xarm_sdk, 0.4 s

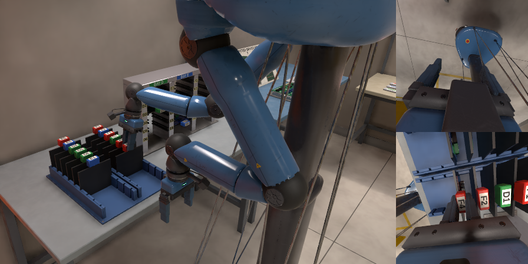R 545 88 138, 1 21 -98, 100 -1 0, 20. L 151 216 124, 0 0 -100, 0 -100 0, 94. Base. Camera -374 787 792, 56 -69 -45, -76 -65 5
right.set_servo_cartesian([545.2, 88.3, 138.2, 179.8, -12.2, 89.3])
right.set_gripper_position(177)
left.set_servo_cartesian([150.7, 215.7, 124.1, -179.9, 0.1, 0.1])
left.set_gripper_position(850)
base.move(0.0, 0.0, 0.0)

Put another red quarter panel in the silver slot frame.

right.set_servo_cartesian([545.2, 88.3, 177.6, 179.8, -12.3, 89.3])
right.set_gripper_position(0)
base.move(0.0, -0.1, 0.0)
